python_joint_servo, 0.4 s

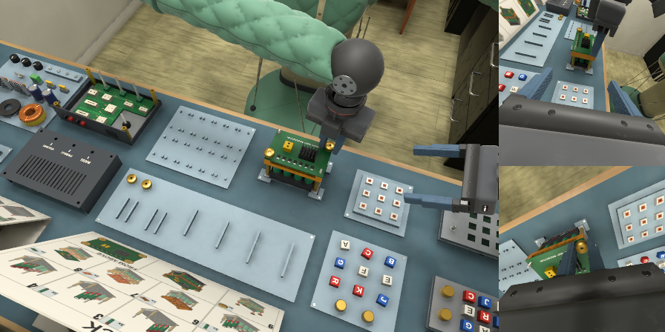R joints 107 8 -98 94 -74 83 -87, 692 212 94, 0 0 -100, 17 98 0, 20. L joints 77 73 -71 101 148 -68 108, 728 373 137, 0 -91 -41, -100 0 0, 96. Torso joints 459. Base. Camera 1134 222 698, -47 -21 -86, -38 93 -1
right.servo_j([1.861, 0.145, -1.707, 1.635, -1.297, 1.453, -1.511])
right.gripper.move(0.020)
left.servo_j([1.346, 1.276, -1.245, 1.759, 2.584, -1.195, 1.883])
left.gripper.move(0.096)
torso.move(0.459)
base.move(0.000, 0.000, 0.000)

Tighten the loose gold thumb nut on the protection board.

right.servo_j([1.928, 0.135, -1.784, 1.637, -1.234, 1.387, -0.628])
right.gripper.move(0.000)
